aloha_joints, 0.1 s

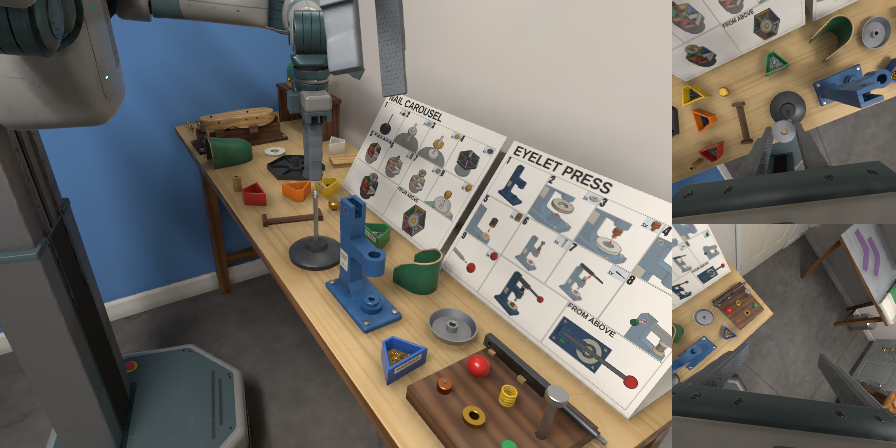R joints -7 134 7 113 107 -82 62, 458 -558 491, 0 -42 -91, -57 -74 34, 128. L joints 84 2 -91 100 83 -90 98, 486 -119 206, 0 1 -100, 0 -100 -1, 41. Torso joints 854. Base. Camera 331 -933 574, 21 83 -52, 97 -24 1
[1.459, 0.030, -1.590, 1.739, 1.457, -1.574, 1.712, 0.32, -0.126, 2.336, 0.117, 1.977, 1.866, -1.438, 1.090, 1.00, 0.854, 0.000, 0.000, 0.000]

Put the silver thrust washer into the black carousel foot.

[1.436, 0.000, -1.606, 1.698, 1.426, -1.553, 1.703, 0.27, -0.127, 2.337, 0.119, 1.978, 1.867, -1.439, 1.091, 1.00, 0.854, 0.000, 0.000, 0.000]
